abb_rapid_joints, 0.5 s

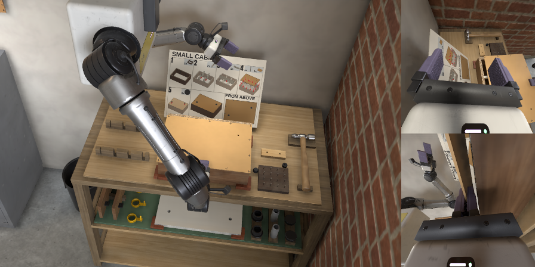R joints 44 23 -132 65 -137 -62 92, 302 -54 140, -1 100 -1, -1 -1 -100, 3. L joints -31 14 16 136 32 -44 164, 352 324 373, 89 -13 -44, -18 -98 -6, 94. Torso joints 610. Base. Camera 353 -1102 1416, -5 69 -73, 99 12 5
T_ROB_R: MoveAbsJ [44.5,22.5,-131.9,64.8,-136.8,-62.4,92.3], vmax, fine, tool0;
T_ROB_R: g_MoveTo 2.7;
T_ROB_L: MoveAbsJ [-31.2,14.1,15.6,136.0,32.3,-43.9,163.7], vmax, fine, tool0;
T_ROB_L: g_MoveTo 94.0;
Set_torso [609.7];
Set_base [0.0,0.0,0.0];

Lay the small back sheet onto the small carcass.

T_ROB_R: MoveAbsJ [43.1,21.4,-131.9,61.3,-137.1,-64.6,92.7], vmax, fine, tool0;
T_ROB_R: g_MoveTo 0.4;
